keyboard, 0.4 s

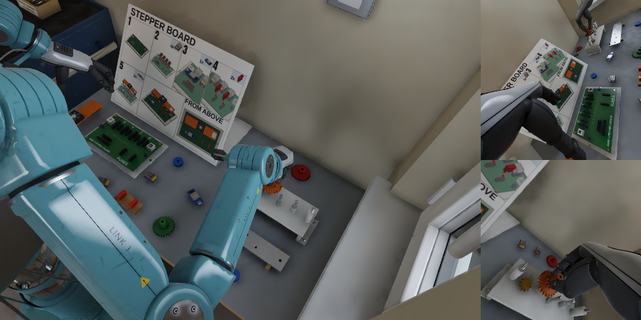R 127 661 422, 8 100 2, 67 -7 74, 3, tips 15 36 124, 22 56 125, 5 51 125. L -346 606 625, 0 100 0, -95 0 -31, 96, tips 15 12 123, 21 -106 124, 4 -106 125. Base. Camera 786, 6 81 58, 100 -7 0

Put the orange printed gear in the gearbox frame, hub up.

R> a1 f9 w1 x3
